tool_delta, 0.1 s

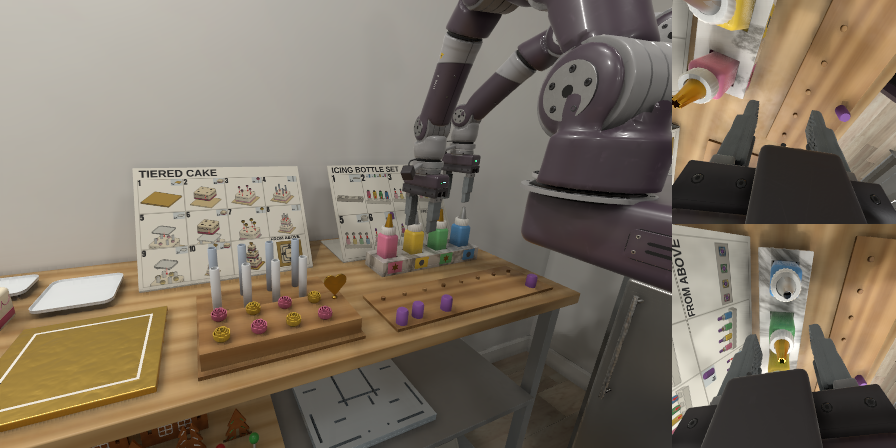R 361 179 914, 1 100 0, 63 -1 -77, 53. L 214 214 735, 0 100 1, 60 1 -80, 52. Base. Camera 376, 1 29 96, 100 -3 0

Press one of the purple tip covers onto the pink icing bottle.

R480495502501499489501 L471527508500499482500 B500500500
